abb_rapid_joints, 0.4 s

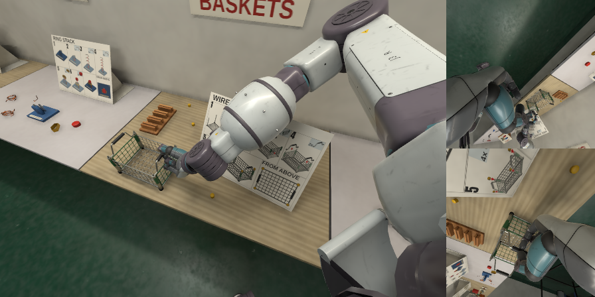R joints 112 41 -128 133 8 -51 -81, 596 -14 984, 83 55 -6, -8 1 -100, 0, tips 25 43 133, 28 71 136, 9 56 79. L joints 63 99 -62 88 154 -75 84, 522 592 1136, 33 -94 3, 5 5 100, 5, tips 24 -40 133, 27 -76 136, 9 -54 93. Torso joints 514. Base. Head -27 51. Camera 159 -35 1481, 56 -29 -77, -46 -89 0
T_ROB_R: MoveAbsJ [112.4,41.4,-128.1,133.5,8.1,-51.3,-81.0], vmax, fine, tool0;
T_ROB_R: g_MoveTo 0.2;
T_ROB_R: Set_thumb [24.5,43.0,133.0];
T_ROB_R: Set_index [27.7,71.2,135.6];
T_ROB_R: Set_middle [8.6,56.0,78.6];
T_ROB_L: MoveAbsJ [62.9,99.3,-62.1,88.5,154.3,-75.4,84.1], vmax, fine, tool0;
T_ROB_L: g_MoveTo 4.6;
T_ROB_L: Set_thumb [24.3,-40.2,133.4];
T_ROB_L: Set_index [26.6,-75.9,135.9];
T_ROB_L: Set_middle [9.0,-54.4,92.7];
Set_torso [514.0];
Set_base [0.0,0.0,0.0];
Set_head [-27.2,50.7];

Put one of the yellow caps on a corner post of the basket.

T_ROB_R: g_MoveTo 4.3;
T_ROB_R: Set_thumb [24.5,40.8,133.0];
T_ROB_R: Set_index [26.7,76.2,135.6];
T_ROB_R: Set_middle [8.6,53.6,88.8];
T_ROB_L: g_MoveTo 4.7;
T_ROB_L: Set_thumb [24.3,-41.0,133.5];
T_ROB_L: Set_index [26.2,-76.3,136.2];
T_ROB_L: Set_middle [9.0,-54.5,92.8];
Set_base [0.0,0.2,0.0];
